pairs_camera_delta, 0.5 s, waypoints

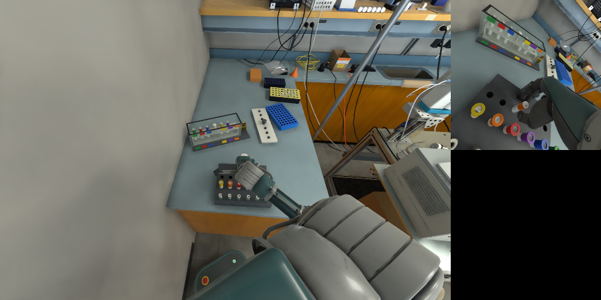R 64 102 734, -1 56 83, 5 -83 56, 26, tips 15 26 124, 24 68 125, 7 68 125, -9 40 65, -21 39 59. Base. Head -29 54. Camera 743, 0 -59 -81

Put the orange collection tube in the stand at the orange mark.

position x=+0 y=+0 z=+0 grip=-13 thumb thumb_x=+0 thumb_y=+5 thumb_z=+0 index index_x=+0 index_y=-8 index_z=+0 middle middle_x=+0 middle_y=-8 middle_z=+0 ring ring_x=+0 ring_y=+0 ring_z=-1 little little_x=+1 little_y=+0 little_z=+0 | base forward=+0 left=+0 turn_left=+0.0
